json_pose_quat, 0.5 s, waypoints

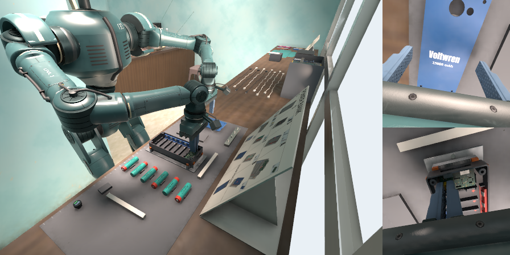R 502 -24 47, 0 0 -100, 0 -100 0, 4. L 424 216 43, 0 0 -100, -4 -100 0, 100. Base. Camera 754 -465 462, -43 72 -54, 85 52 2
{"right": {"position": [0.502, -0.024, 0.047], "rotation": [0.000, 1.000, 0.002, 0.002], "gripper": 0.004}, "left": {"position": [0.424, 0.216, 0.043], "rotation": [0.001, -1.000, 0.018, 0.000], "gripper": 0.100}, "base": [0.000, 0.000, 0.000]}

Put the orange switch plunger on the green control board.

{"right": {"position": [0.502, -0.024, 0.049], "rotation": [0.001, 1.000, 0.002, 0.001], "gripper": 0.019}, "left": {"position": [0.424, 0.215, 0.043], "rotation": [0.004, -1.000, 0.019, 0.000]}, "base": [-0.001, 0.000, 0.000]}
